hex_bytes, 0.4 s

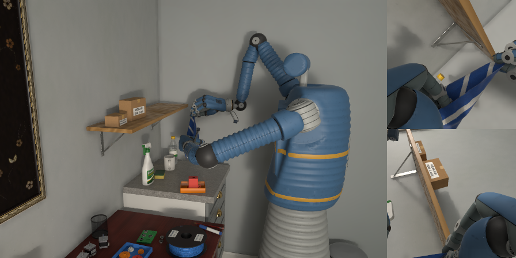R 6 348 2077, -79 49 38, -62 -61 -50, 0, tips 27 66 199, 37 87 201, 7 81 200, -22 81 193. L 33 524 2037, 58 21 79, 80 0 -60, 32, tips 26 -46 198, 37 -104 199, 7 -103 199, -22 -104 193. Camera 1637, 0 21 98, 100 0 0

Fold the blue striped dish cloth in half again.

800800800800800800FFF800800800800800800800800800800800800800800800800800800CB2800800800800800800800800800800800800
